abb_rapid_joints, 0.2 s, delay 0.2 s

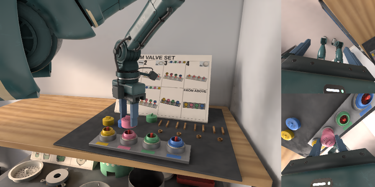R joints 7 121 -34 129 -79 52 -88, 275 -420 914, 0 1 -100, -93 -38 -1, 45. L joints 98 37 -79 111 -78 103 -105, 398 124 1057, 0 0 -100, 0 -100 0, 110. Torso joints 380. Base. Camera -245 -308 1141, 93 -27 -26, -28 -96 -1
T_ROB_R: MoveAbsJ [6.9,120.6,-34.3,129.4,-78.7,51.6,-88.2], vmax, fine, tool0;
T_ROB_R: g_MoveTo 44.9;
T_ROB_L: MoveAbsJ [98.0,37.3,-78.8,110.8,-78.1,102.6,-104.5], vmax, fine, tool0;
T_ROB_L: g_MoveTo 110.0;
Set_torso [380.3];
Set_base [0.0,0.0,0.0];

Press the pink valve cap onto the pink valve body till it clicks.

T_ROB_R: MoveAbsJ [4.4,118.4,-34.4,128.9,-82.3,50.2,-86.2], vmax, fine, tool0;
T_ROB_R: g_MoveTo 33.2;
